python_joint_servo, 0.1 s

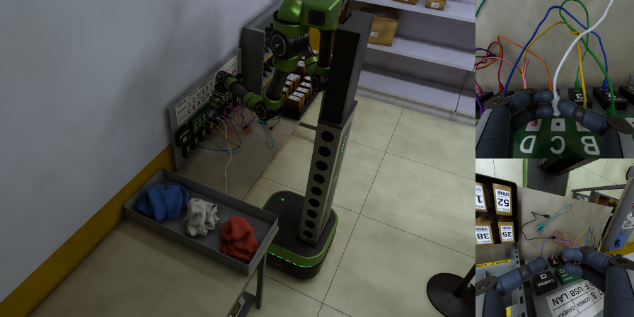R joints 39 -17 143 -1 -108 -138, 300 -323 366, 10 46 -88, -24 87 43, 22, tips 0 -20 130, 12 18 131, -12 19 130. L joints -23 8 88 -37 -99 -80, 506 103 195, 6 -7 -100, 17 98 -6, 3, tips 0 12 127, 12 -10 130, -12 -8 131. Torso joints 811. Base. Camera -442 1606 1490, 35 -65 -67, -88 -48 1
right.servo_j([0.679, -0.293, 2.492, -0.014, -1.878, -2.403])
right.gripper.move(0.022)
right.move_thumb(0.000, -0.020, 0.130)
right.move_index(0.012, 0.018, 0.131)
right.move_middle(-0.012, 0.019, 0.130)
left.servo_j([-0.407, 0.139, 1.527, -0.648, -1.736, -1.393])
left.gripper.move(0.003)
left.move_thumb(0.000, 0.012, 0.127)
left.move_index(0.012, -0.010, 0.130)
left.move_middle(-0.012, -0.008, 0.131)
torso.move(0.811)
base.move(0.000, 0.000, 0.000)

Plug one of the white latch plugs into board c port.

right.servo_j([0.681, -0.295, 2.494, -0.012, -1.878, -2.404])
right.move_index(0.012, 0.019, 0.131)
right.move_middle(-0.012, 0.019, 0.131)
left.servo_j([-0.402, 0.162, 1.478, -0.650, -1.712, -1.378])
left.gripper.move(0.000)
left.move_thumb(0.000, 0.002, 0.122)
left.move_index(0.012, -0.002, 0.125)
left.move_middle(-0.012, 0.002, 0.125)
